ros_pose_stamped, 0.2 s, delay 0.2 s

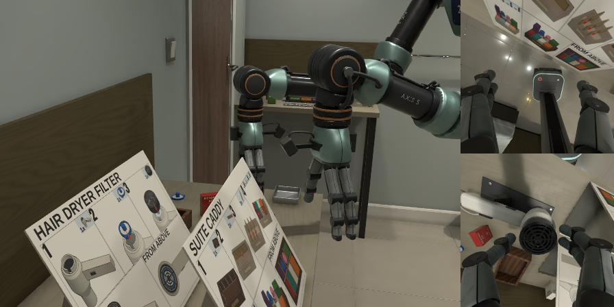R 547 -206 174, 0 1 -100, 0 100 1, 70, tips 0 -44 145, 12 43 146, -12 43 147. L 517 171 252, 0 0 -100, 0 -100 0, 126, tips 0 75 145, 12 -74 147, -12 -74 147. Base. Camera 842 884 581, -21 -93 -29, -98 22 2
right_pose: {position: {x: 0.5466, y: -0.2063, z: 0.1737}, orientation: {x: 0.002, y: -1.000, z: -0.003, w: 0.002}}
right_gripper: {position: 0.0699}
right_thumb: {thumb_x: 0.0000, thumb_y: -0.0441, thumb_z: 0.1453}
right_index: {index_x: 0.0115, index_y: 0.0428, index_z: 0.1465}
right_middle: {middle_x: -0.0115, middle_y: 0.0430, middle_z: 0.1465}
left_pose: {position: {x: 0.5167, y: 0.1707, z: 0.2518}, orientation: {x: -1.000, y: 0.000, z: 0.001, w: 0.000}}
left_gripper: {position: 0.1261}
left_thumb: {thumb_x: 0.0000, thumb_y: 0.0751, thumb_z: 0.1454}
left_index: {index_x: 0.0115, index_y: -0.0741, index_z: 0.1465}
left_middle: {middle_x: -0.0115, middle_y: -0.0741, middle_z: 0.1465}
base: {forward: 0.0000, left: 0.0000, turn_left: 0.000}

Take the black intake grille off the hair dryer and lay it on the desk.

right_pose: {position: {x: 0.5451, y: -0.2056, z: 0.1739}, orientation: {x: -0.413, y: -0.911, z: 0.000, w: 0.002}}
right_gripper: {position: 0.0708}
right_thumb: {thumb_x: 0.0000, thumb_y: -0.0442, thumb_z: 0.1452}
right_index: {index_x: 0.0115, index_y: 0.0434, index_z: 0.1464}
right_middle: {middle_x: -0.0115, middle_y: 0.0432, middle_z: 0.1465}
left_pose: {position: {x: 0.5166, y: 0.1708, z: 0.2518}, orientation: {x: -1.000, y: 0.000, z: 0.001, w: 0.000}}
base: {forward: 0.0001, left: 0.0000, turn_left: 0.000}
